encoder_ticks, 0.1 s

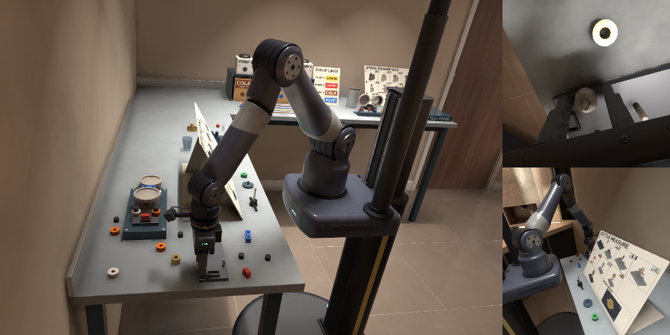R joints -29 55 87 0 38 29, 464 228 25, 0 0 -100, 0 -100 0, 42. Torso joints 593. Base. Camera 554 989 676, -22 -88 -43, -98 19 11
1714,2671,3043,2048,2475,2379,42,593,0,0,2048

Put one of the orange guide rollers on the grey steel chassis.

1714,2665,3044,2048,2481,2378,42,593,0,0,2048
